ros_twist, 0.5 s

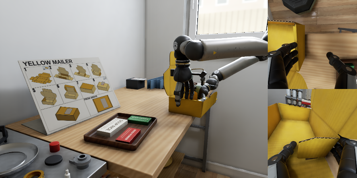R 568 -83 868, 54 81 -25, 84 -48 27, 89, tips 0 -53 145, 23 53 146, 0 53 147, -23 52 147. L 594 178 929, -3 -11 -99, 29 95 -12, 79, tips 0 49 145, 23 -48 147, 0 -48 147, -23 -48 147. Base. Camera 550 1008 1138, 30 -93 -20, -95 -31 -1

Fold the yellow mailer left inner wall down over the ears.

right_twist: {linear: {x: 0.003, y: 0.000, z: -0.002}, angular: {x: 0.00, y: 0.00, z: 0.00}}
right_gripper: {position: 0.100}
right_thumb: {thumb_x: 0.000, thumb_y: -0.003, thumb_z: 0.001}
right_index: {index_x: 0.000, index_y: -0.004, index_z: 0.001}
right_middle: {middle_x: 0.000, middle_y: 0.000, middle_z: 0.000}
right_ring: {ring_x: 0.000, ring_y: 0.000, ring_z: 0.000}
left_twist: {linear: {x: 0.005, y: -0.007, z: 0.034}, angular: {x: -0.09, y: 0.02, z: -0.01}}
left_gripper: {position: 0.100}
left_thumb: {thumb_x: 0.000, thumb_y: 0.024, thumb_z: -0.001}
left_index: {index_x: 0.000, index_y: -0.028, index_z: 0.000}
left_middle: {middle_x: 0.000, middle_y: -0.029, middle_z: -0.001}
left_ring: {ring_x: 0.000, ring_y: -0.027, ring_z: -0.001}
cmd_vel: {linear: {x: 0.000, y: 0.000}, angular: {z: -0.002}}
